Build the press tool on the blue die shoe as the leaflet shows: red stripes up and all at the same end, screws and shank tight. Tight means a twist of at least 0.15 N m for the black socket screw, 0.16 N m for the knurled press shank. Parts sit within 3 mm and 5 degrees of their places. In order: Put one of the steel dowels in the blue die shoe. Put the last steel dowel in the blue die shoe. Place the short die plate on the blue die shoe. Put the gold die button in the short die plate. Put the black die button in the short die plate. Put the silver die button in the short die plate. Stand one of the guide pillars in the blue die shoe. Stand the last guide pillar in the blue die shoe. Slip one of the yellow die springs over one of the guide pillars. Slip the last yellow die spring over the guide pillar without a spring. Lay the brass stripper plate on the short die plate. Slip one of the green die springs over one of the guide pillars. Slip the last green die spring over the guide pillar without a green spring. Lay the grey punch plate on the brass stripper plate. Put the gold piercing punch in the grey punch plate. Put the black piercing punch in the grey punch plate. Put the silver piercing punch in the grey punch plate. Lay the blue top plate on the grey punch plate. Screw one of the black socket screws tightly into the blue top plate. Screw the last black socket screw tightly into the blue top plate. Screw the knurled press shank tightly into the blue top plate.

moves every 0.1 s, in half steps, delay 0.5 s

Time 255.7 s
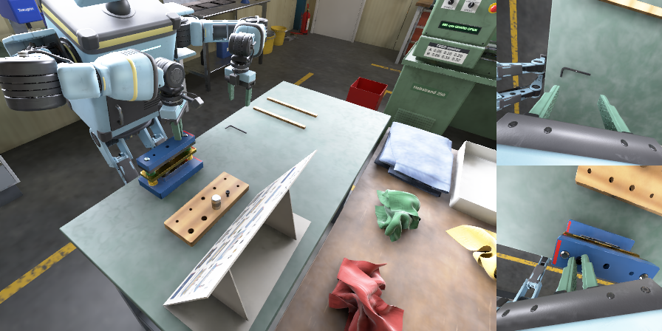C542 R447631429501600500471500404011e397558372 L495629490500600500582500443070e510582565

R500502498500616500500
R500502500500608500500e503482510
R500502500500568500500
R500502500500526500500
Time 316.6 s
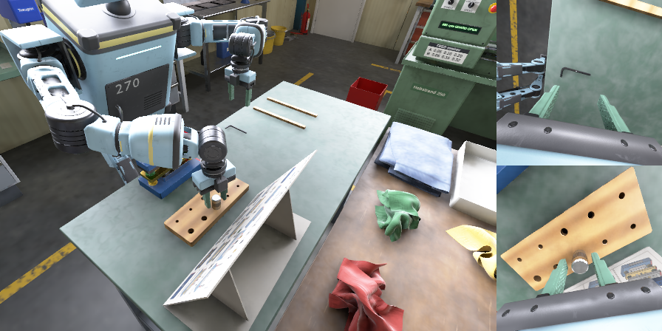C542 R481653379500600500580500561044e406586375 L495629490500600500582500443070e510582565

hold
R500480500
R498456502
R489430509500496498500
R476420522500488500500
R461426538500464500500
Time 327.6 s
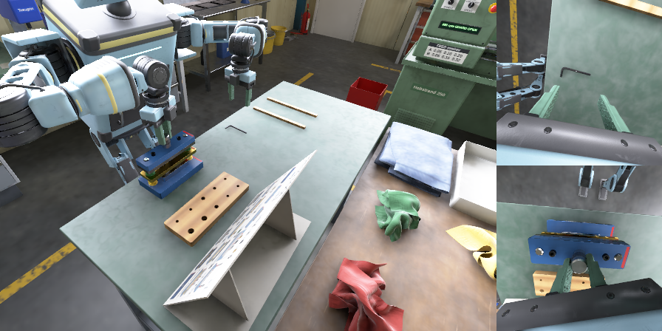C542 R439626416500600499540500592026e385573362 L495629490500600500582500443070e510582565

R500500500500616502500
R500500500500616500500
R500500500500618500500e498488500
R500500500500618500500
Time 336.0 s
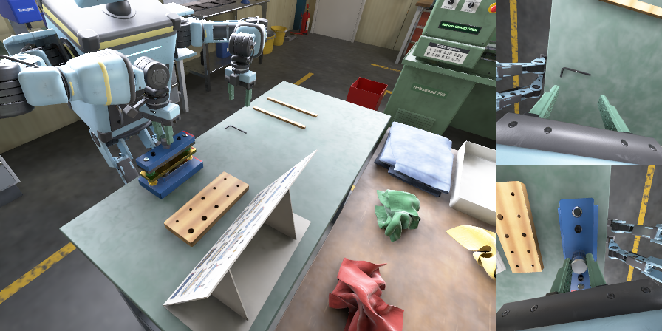C542 R440627417501600500409501541026e384560364 L495629490500600500582501443070e510582565

R500500500500382500500
R500500502500382500500
R500500500500384500500
R500500500500384500500e500508498
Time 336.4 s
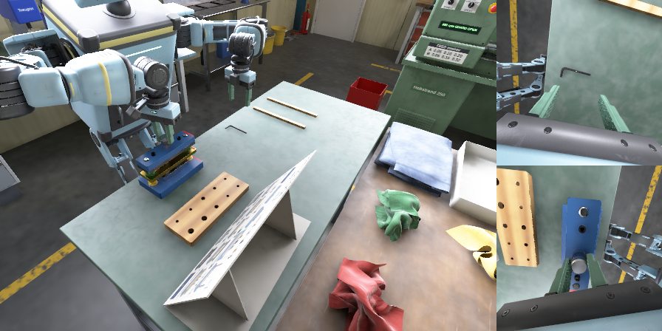C542 R440627417501600500402501518035e384561364 L495629490500600500582500443070e510582565

R500502500500382500500
R500500500500382500500
R500500500500384500500e500510498
R500500500500382500500
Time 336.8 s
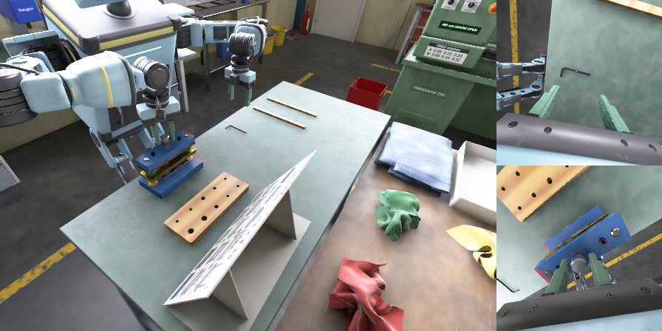C542 R440627417500600501431501428035e384565363 L495629490500600500582500443070e510582565

R500500500500382500500
R500500500500382500500e500508498
R500500500500384500500
R500500500500384500500
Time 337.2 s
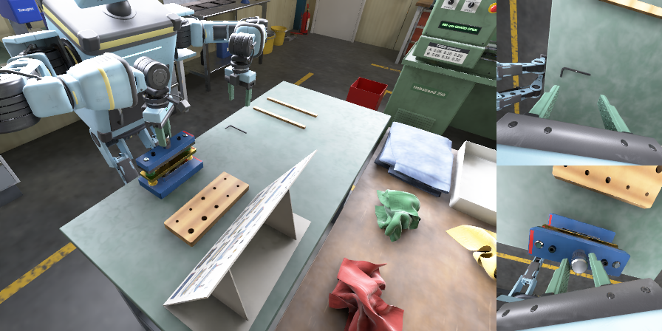C542 R439627418500600501501501400035e384567363 L495629490500600500582500443070e510582565

R500500500500384500500e502508500
R500500500500382500500
R500500500500382500500
R500502500500382502500e502506500
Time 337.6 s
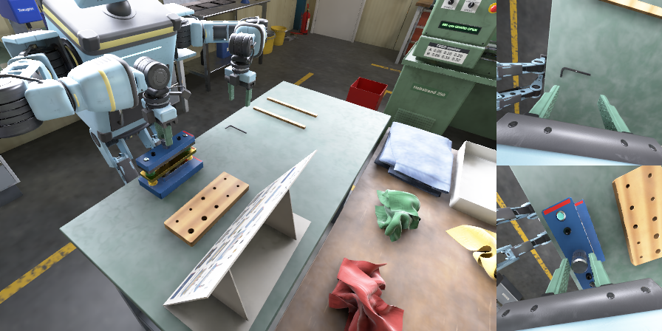C542 R439627417499600500578501438035e385569363 L495629490500600500582501443070e510582565

R500500500500382500500
R500500500500384500500
R498500500500384500500
R500500500500382500500e500504500
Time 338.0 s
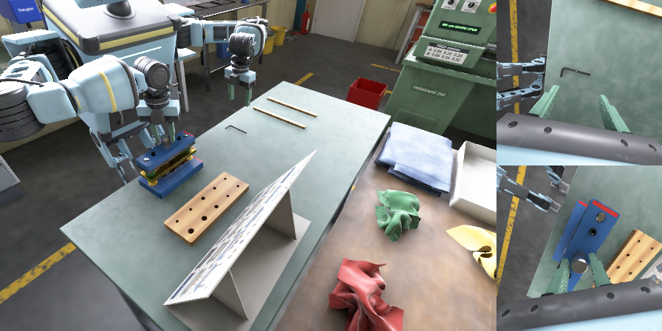C542 R439627417500600500598501521035e385571363 L495629490500600500582500443070e510582565

R500500500500382500500
R500500500500382500500
R500500500500392500500
R500500500498432500500e502498500
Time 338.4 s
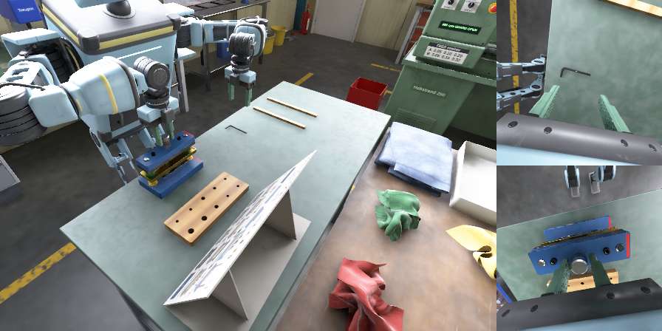C542 R439627417500600499547501588035e385573363 L495629490500600500582501443070e510582565

hold
R500500500500496500500
hold
hold
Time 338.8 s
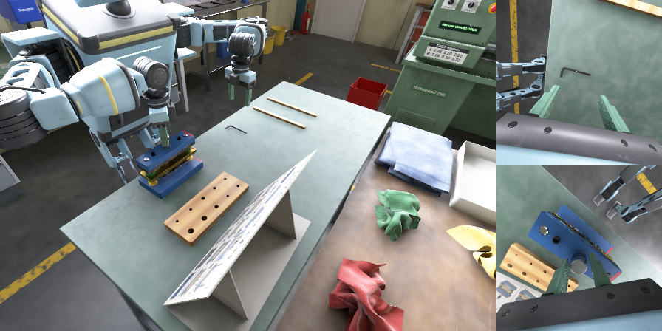C542 R439627416500600500462500592035e385575362 L495629490500600500582500443070e510582565

R500500500500550500465
R500500500500598500500
R500500500500616500500e502490502
R500500500500616500500
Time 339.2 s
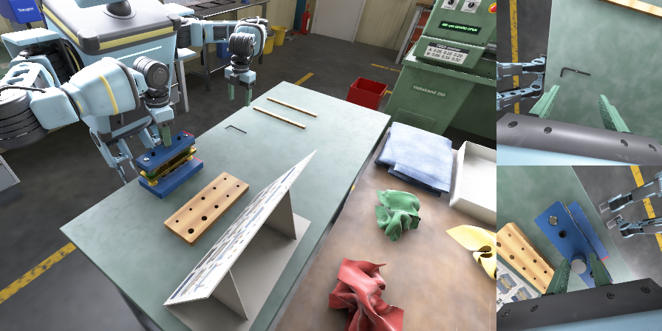C542 R439627416501600499444501583035e385574362 L495629490500600500582500443070e510582565

R500500500500616500500
R500500500500618500500e500490502
R500500500500618500500
R500500500500616500500
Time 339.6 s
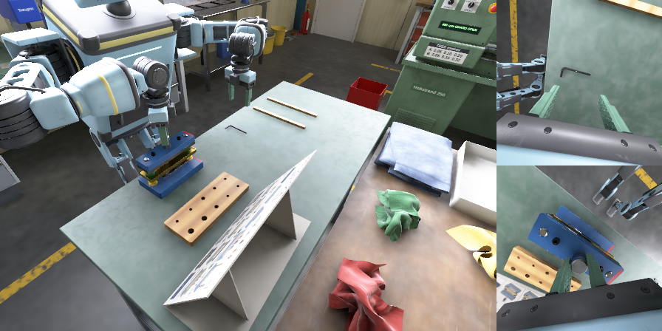C542 R439627416500600499487501599026e385574362 L495629490500600500582500443070e510582565

R500500500500618500500e500490500
R500500500500618500500
R500500500500616500500
R498500500500618500500e498490502
